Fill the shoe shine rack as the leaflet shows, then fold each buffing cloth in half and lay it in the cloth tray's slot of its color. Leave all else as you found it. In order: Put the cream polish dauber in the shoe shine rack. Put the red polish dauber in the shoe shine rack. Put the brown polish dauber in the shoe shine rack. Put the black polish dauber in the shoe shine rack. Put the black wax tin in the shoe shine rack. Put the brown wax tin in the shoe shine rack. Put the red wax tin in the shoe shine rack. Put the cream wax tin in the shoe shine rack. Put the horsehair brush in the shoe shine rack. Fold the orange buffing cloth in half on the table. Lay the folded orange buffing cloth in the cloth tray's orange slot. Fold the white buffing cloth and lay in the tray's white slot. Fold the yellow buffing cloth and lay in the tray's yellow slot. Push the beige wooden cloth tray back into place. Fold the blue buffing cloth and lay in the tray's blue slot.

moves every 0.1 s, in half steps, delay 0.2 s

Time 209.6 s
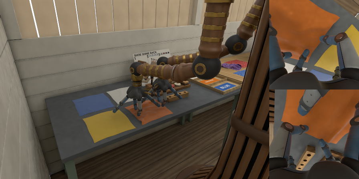C525 R544653522500600500480500598056t500462679i644500659m500538679r354500658e640549499 L502653494500600499523499403055t500538679i646500657m500463679r354500657e572556422

hold
hold
R501502497 L500504500
R503506496 L500508500
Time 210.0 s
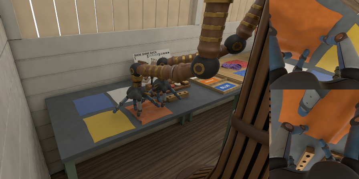C525 R544654523500600500481500598056t500462679i644500659m500538679r354500658e640549499 L502654494500600500523500403055t500538679i646500657m500463679r354500657e572556422

R501506497 L502508499
R501506497 L502504499
L502502499
hold
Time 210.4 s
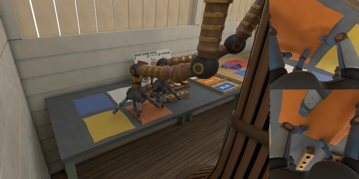C525 R543656522500600500481500598056t500462679i644500659m500538679r354500658e639549499 L501656494500600500523500403055t500538679i646500657m500463679r354500657e572556423

hold
hold
R503500501
R502502499 L503502501
R502504499 L503504501
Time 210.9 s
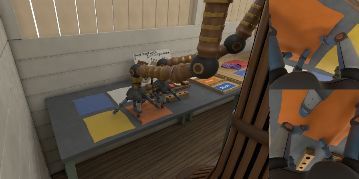C525 R544656522500600500481500598056t500462679i644500659m500538679r354500658e639549499 L501656494500600500523500403055t500538679i646500657m500463679r354500657e572556423

R502504499 L502504499
R503504498m501500500 Lm500499500
R503504498
Lm500498500
